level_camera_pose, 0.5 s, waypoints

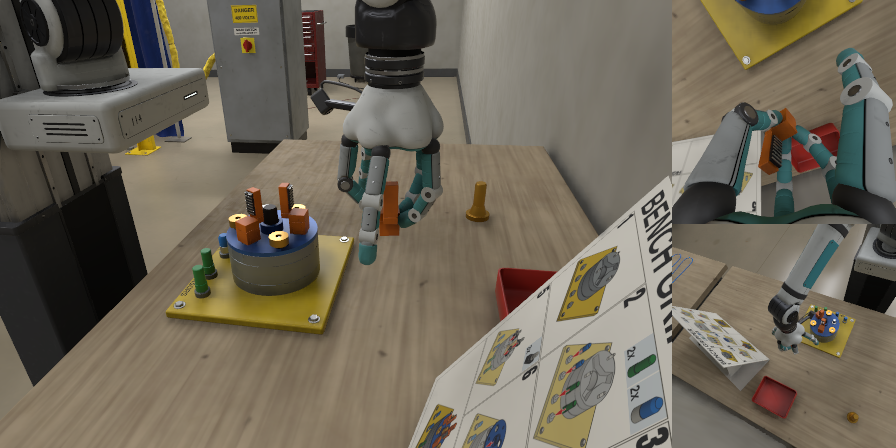R 56 238 485, 0 100 2, 100 0 -4, 19, tips 0 -17 145, 90 -29 145, 9 15 145, -10 15 145, -89 -29 145. Base. Camera 392, -2 46 89, 100 4 0
R514559371500600502600500496019t500500500i500500500m500500500r500500500l500500500 B500500500

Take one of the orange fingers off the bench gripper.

R519586367501600501598500481005t500530476m492474483r510473482
